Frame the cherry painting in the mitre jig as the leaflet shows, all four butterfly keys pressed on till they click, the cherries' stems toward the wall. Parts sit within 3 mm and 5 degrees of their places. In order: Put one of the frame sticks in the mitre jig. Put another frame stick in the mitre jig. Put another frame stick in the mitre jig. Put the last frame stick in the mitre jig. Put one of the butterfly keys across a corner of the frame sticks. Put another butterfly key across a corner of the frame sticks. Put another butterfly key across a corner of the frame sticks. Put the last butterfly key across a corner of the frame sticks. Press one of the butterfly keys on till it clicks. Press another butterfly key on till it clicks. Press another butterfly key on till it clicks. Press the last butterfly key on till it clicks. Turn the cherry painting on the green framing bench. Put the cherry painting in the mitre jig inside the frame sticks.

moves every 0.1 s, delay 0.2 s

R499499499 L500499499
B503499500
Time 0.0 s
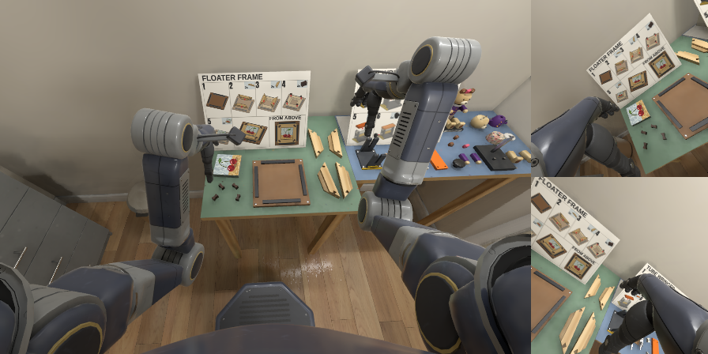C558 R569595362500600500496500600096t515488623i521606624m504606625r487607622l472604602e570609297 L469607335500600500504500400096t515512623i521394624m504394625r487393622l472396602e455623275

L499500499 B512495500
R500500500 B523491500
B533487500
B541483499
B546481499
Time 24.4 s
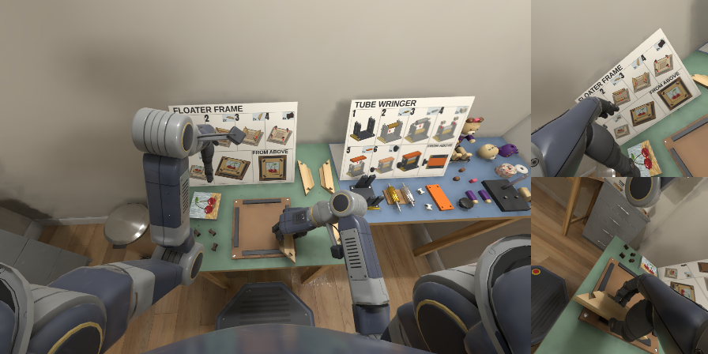C558 R522662302494600500400494505025t515526624i523566625m506566626r490543556l478542551e558629230 L469607335500600500504500400096t515512623i521394624m504394625r487393622l472396602e455623275

R491499497501518500500
R492500497500517500500
R492500497500517500500
R491500497501518500500
R491500497501517500500
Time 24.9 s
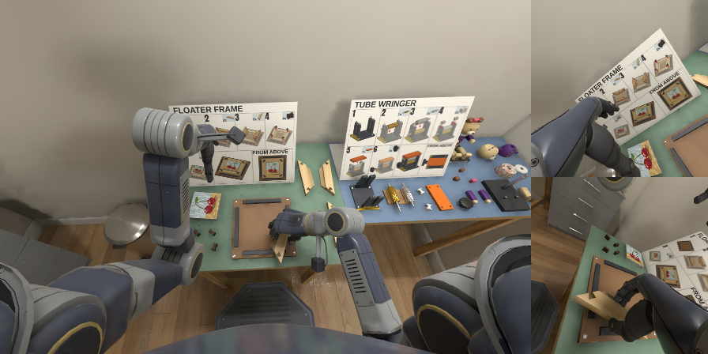C558 R518662301495600502408494538025t515526624i523566625m506566626r490543556l478542551e562625220 L469607336500600500504500400096t515512623i521394624m504394625r487393622l472396602e455623276

R492500497500517500500
R493500497500518500500
R492500497501518500500
R491500497501517500500
R491500497500517500500
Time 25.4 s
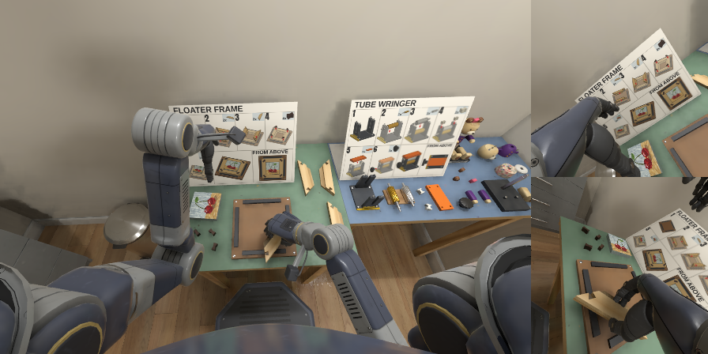C558 R513662300496600504425495566025t515526624i523566625m506566626r490543556l478542551e564621212 L469607336500600500504500400096t515512623i521394624m504394625r487393622l472396602e455623276

R491501497500517500500
R491501498501518500500
R491500497500518500500
R491499497500517500500e481495491
R492500497500517500500
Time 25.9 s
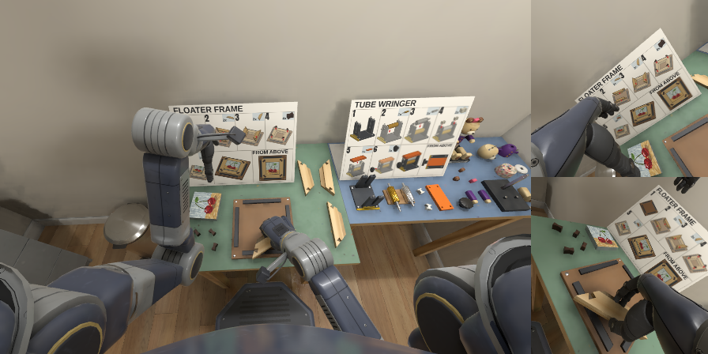C558 R508663299498600506451494587025t515526624i523566625m506566626r490543556l478542551e560618206 L469607336500600500504500400096t515512623i521394624m504394625r487393622l472396602e455623276

R492501497501518500500
R493501498501517500500
R494501499500515500500
R496502499500514500500
R498502499500510500500
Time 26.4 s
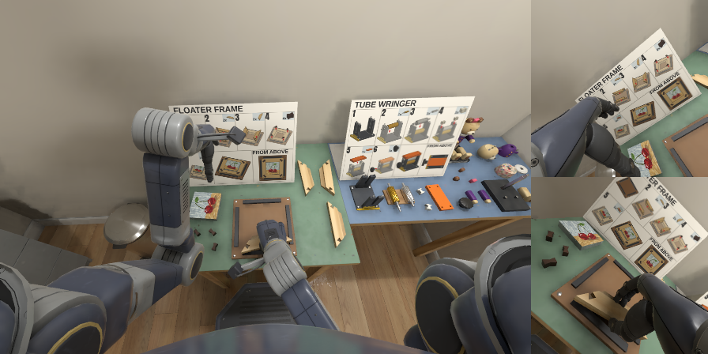C558 R504663298500600506483494598025t515526624i523566625m506566626r490543556l478542551e550615202 L469607336500600500504500400096t515512623i521394624m504394625r487393622l472396602e455623276

R499502499501506500500
R500502498500503500500
hold
hold
hold
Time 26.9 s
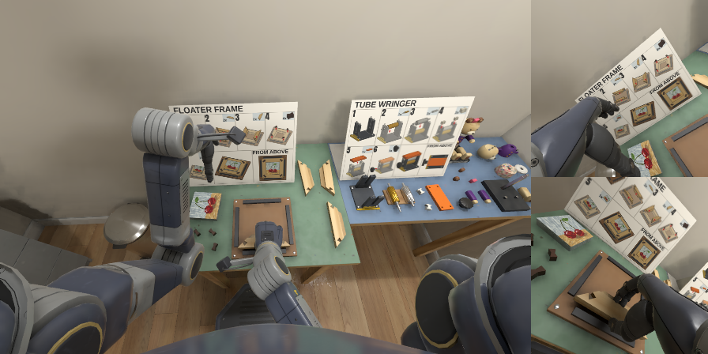C558 R502664298501600506499494600025t515526624i523566625m506566626r490543556l478542551e544614202 L469607336500600500504500400096t515512623i521394624m504394625r487393622l472396602e455623276

R500501499
R500503499500500498500
R500505499
R500505499499499499500
R501504498
R501503498500500500500
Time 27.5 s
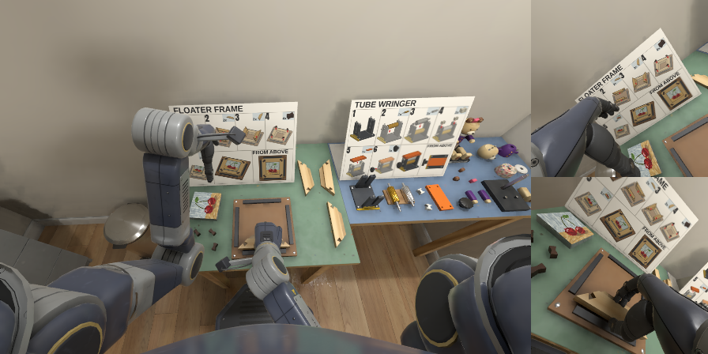C558 R502666298503600506499494600025t515526624i523566625m506566626r490543556l478542551e544614202 L469607336500600500504500400096t515512623i521394624m504394625r487393622l472396602e455623276

R500502498
R500501499
R500502499t500514496i500495499m500492497
hold
R500499499
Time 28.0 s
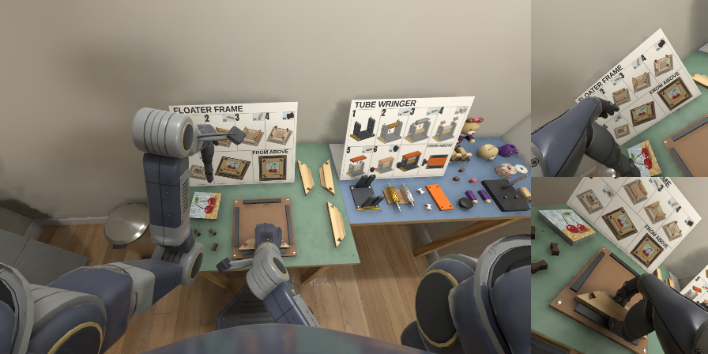C558 R502667298503600505498495600025t514526624i523566625m506566626r490543556l478542551e544614202 L469607336500600500504500400096t515512623i521394624m504394625r487393622l472396602e455623276

hold
hold
hold
hold
hold
R500500499t500507499i500497500m500496499
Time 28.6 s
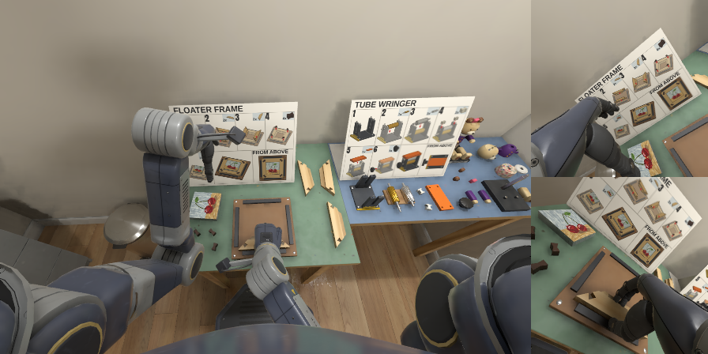C558 R502667298503600505499495600025t514526624i524566625m507566626r490543556l478542551e544614202 L469607336500600500504500400096t515512623i521394624m504394625r487393622l472396602e455623276

Rt499500500i500499500m500499500
Rt500498500i500501500m500501500
Rt500497500i500503500m500503500
Rt500497500i500504500m500504500
Rt500495500i500506500m500507500r500499502l500499501
Rt501494500m500505499r500496503l501497503
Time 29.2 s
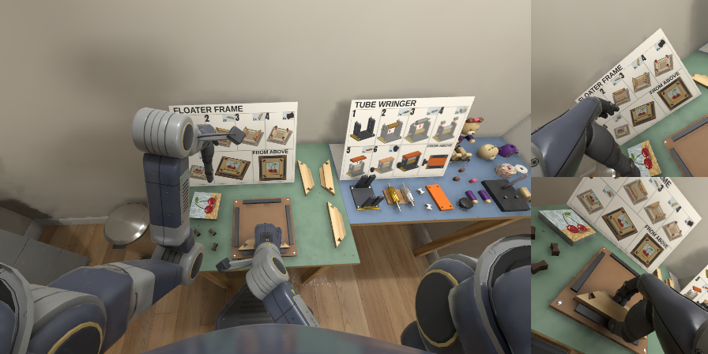C558 R502667298503600505499495600029t514524624i524568625m507568626r490543556l478542551e544614202 L469607336500600500504500400096t515512623i521394624m504394625r487393622l472396602e455623276

Rt501494500r500498506l500499504
Rt501495500r500499504l500499503
Rt500499500i500501500r500500503l500501504
Rt500502500r500501504l501499504
Rl501499504
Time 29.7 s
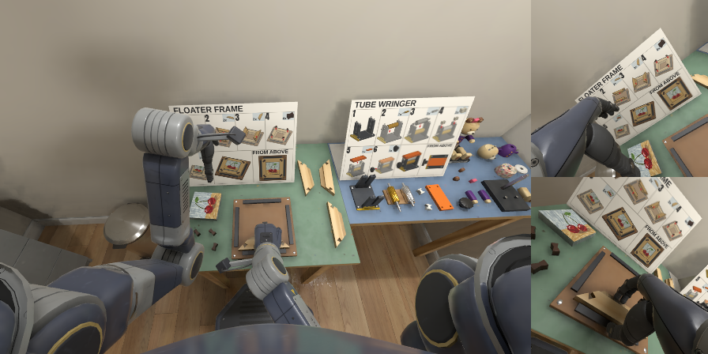C558 R502667297503600505498495600042t515517624i524573625m507574625r490540561l478540555e544614202 L469607336500600500504500400096t515512623i521394624m504394625r487393622l472396602e455623276

R501499499
R501497500r500500502
R500495500
R500492499r500499501
R500488499500499500500
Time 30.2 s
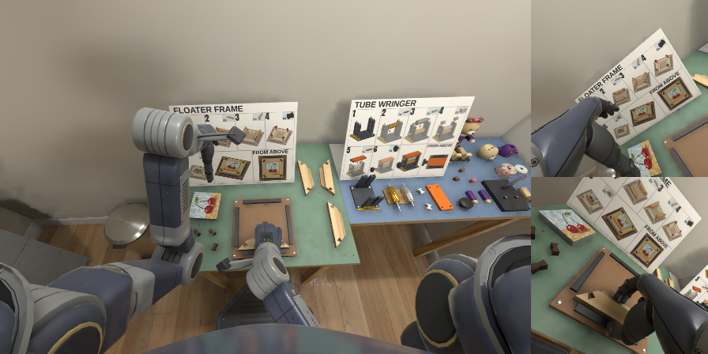C558 R502667298503600505498495600041t515519624i524574625m507574625r490541565l479539559e544614202 L469607336500600500504500400096t515512623i521394624m504394625r487393622l472396602e455623276

R500485499500498500500
R505484501500495500500
R511485503500490500500
R518488504499487499500
R524492505499484499500
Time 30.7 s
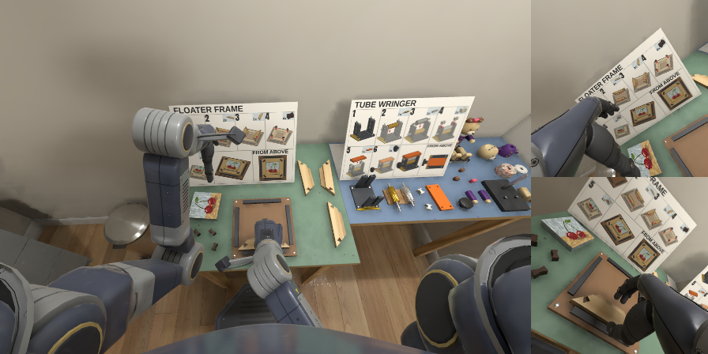C558 R503660298503600505494495600040t515519624i524574625m507574625r490540566l479539559e545614202 L469607336500600500504500400096t515512623i521394624m504394625r487393622l472396602e455623276

R527495506499483500500t500499500i500501500m500501500
R527496507499483500500
R527497508499482499500
R526499508499482499500
R526500507499482500500
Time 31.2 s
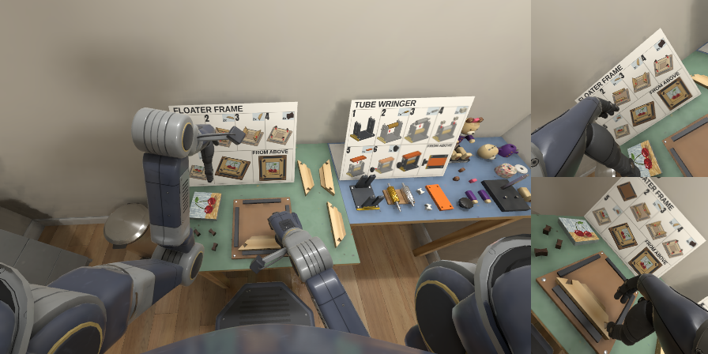C558 R515656301502600504466497594042t515519624i524575625m507575625r490540566l479539559e554617204 L469607336500600500504500400096t515512623i521394624m504394625r487393622l472396602e455623276

R526500507499482500500
R526499507499482500500
R526500507499483500500
R526500507499483499500
R527501506499482499500
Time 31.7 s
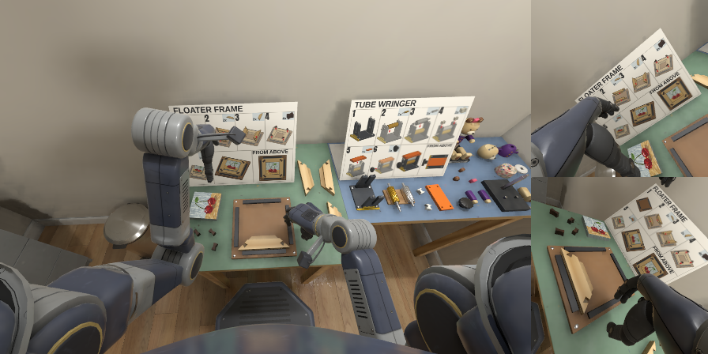C558 R530656306501600503436499577042t515518624i524575625m507575625r490540566l479539559e557622212 L469607336500600500504500400096t515512623i521394624m504394625r487393622l472396602e455623276

R527502506499482500500
R527502507499482500500
R527502508499482499500
R526502507499483499500
R526503507499483499500
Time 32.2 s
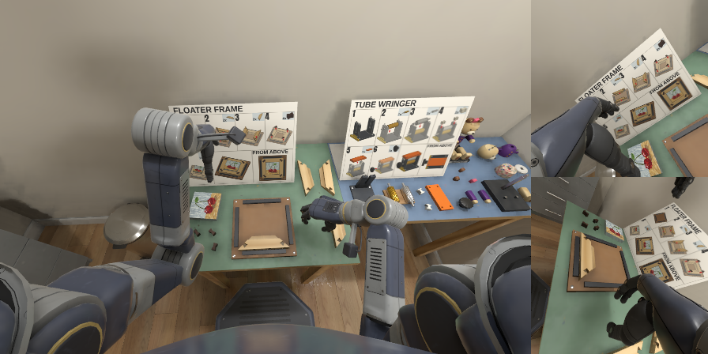C558 R545657310501600502414500551042t515518624i524575625m507575625r490540566l479539559e554628228 L469607336500600500504500400096t515512623i521394624m504394625r487393622l472396602e455623276

R526505507499482499500
R525506506499482499500
R522506506499483499500
R516508505499485499500e508499523
R509512502499488500500
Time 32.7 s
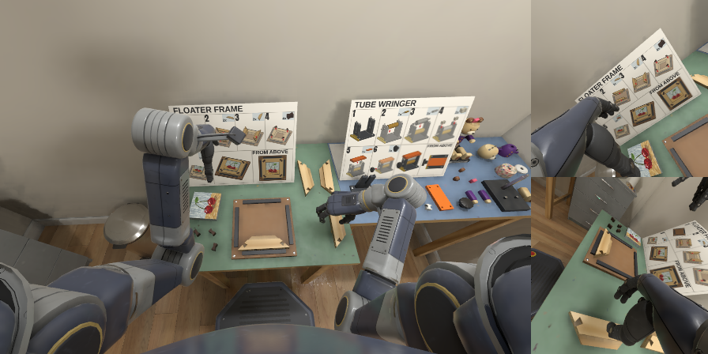C558 R560659314501600501402501519042t515518624i524575625m507575625r490540566l479539559e554630248 L469607335500600500504500400096t515512623i521394624m504394625r487393622l472396602e455623275

R505513499500492500500
R501511499500495499500
R500507500
R500504500
R500503500
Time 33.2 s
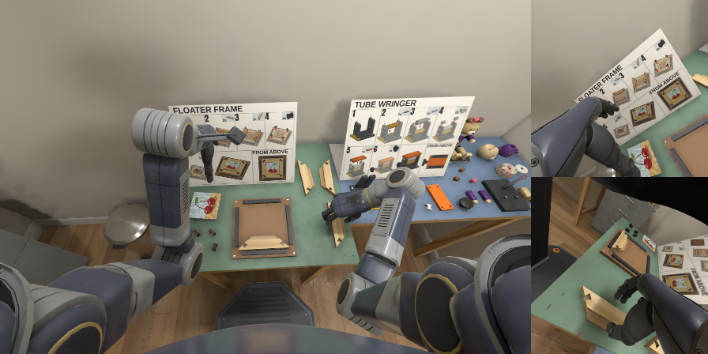C558 R565665315501600500400501499042t515518624i524575625m507575625r490540566l479539559e556630255 L469607335500600500504500400096t515512623i521394624m504394625r487393622l472396602e455623275

hold
hold
hold
R499502499
R500505499501500501500
R500507499
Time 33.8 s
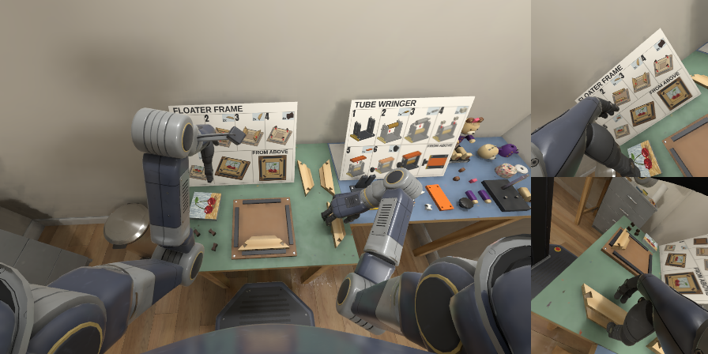C558 R565667316502600500400502499042t515518624i524575625m507575625r490540566l479539559e556630255 L469607335500600500504500400096t515512623i521394624m504394625r487393622l472396602e455623275

R500507499500500500500
R500505498
R499503498
R499501499
hold
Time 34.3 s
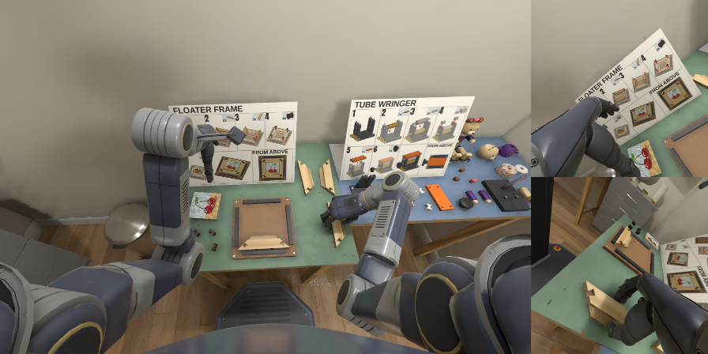C558 R565670316501600500400501499042t515518624i524575625m507575625r490540566l479539559e556630254 L469607335500600500504500400096t515512623i521394624m504394625r487393622l472396602e455623275

Rt500504500i500495500m500496500
Rt500512500i500488500m500488500
hold
Rt500502500i499499500m499499500
R500500499t501509498i499499499m499500498r500500498l500500498
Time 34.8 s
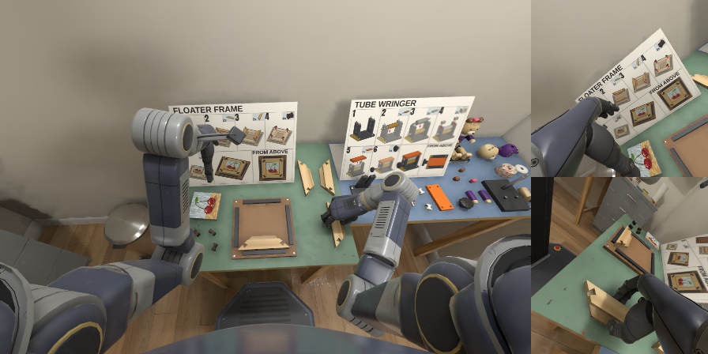C558 R565670316501600500400501499033t515522625i524569626m507570626r490540566l479539559e556630254 L469607335500600500504500400096t515512623i521394624m504394625r487393622l472396602e455623275

Rt502515496i499497498m499497497r500500497
Ri499494498m500495498l501500497
Rt501515497i499491498m500492498r500500497
Rr500500497l501501497
hold
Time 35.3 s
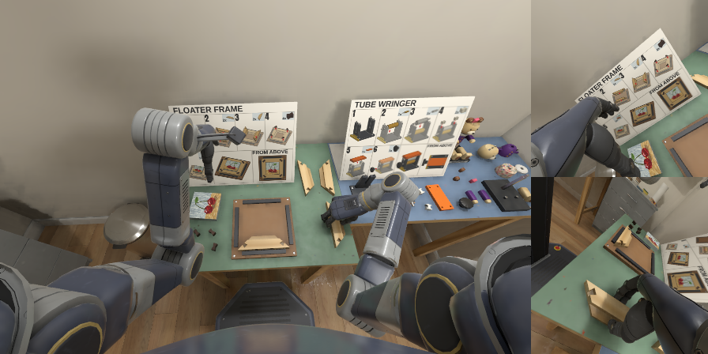C558 R565671316501600500400501499032t515523624i524570625m506570625r490540563l479539557e556630254 L469607335500600500504500400096t515512623i521394624m504394625r487393622l472396602e455623275

Rt502516496r500500497l500500498
Rt502517496i499494499m500494499l500500498
Rr500501497l500500498
Rt502513497i499495499m500496499r500500498
Rt501504499i500498499m500498499r500500501l500500501
R499499499t500499500i500500499m500500499
